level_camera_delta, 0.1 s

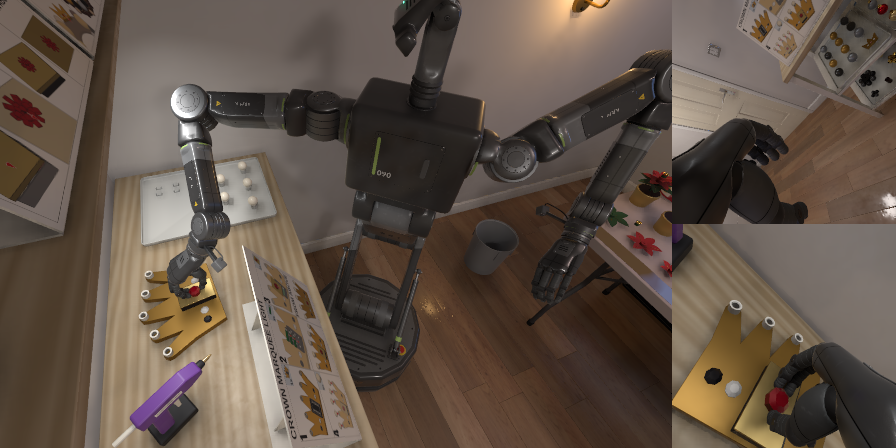R -348 839 474, 3 100 1, -86 3 -51, 23, tips 15 27 124, 23 65 125, 6 64 125, -10 43 55, -22 42 50. L 581 734 441, 14 89 -43, 85 11 52, 60, tips 15 -9 124, 21 -84 125, 4 -84 125, -12 -85 122, -27 -84 111. Base. Camera 896, 4 75 66, 100 -5 0

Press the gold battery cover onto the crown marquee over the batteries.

R500500502501500500485t501515496i499494499m500494498r500500500l500500500 L500500500t500500500i500500500m500500500r500499500l499497498 B500500500
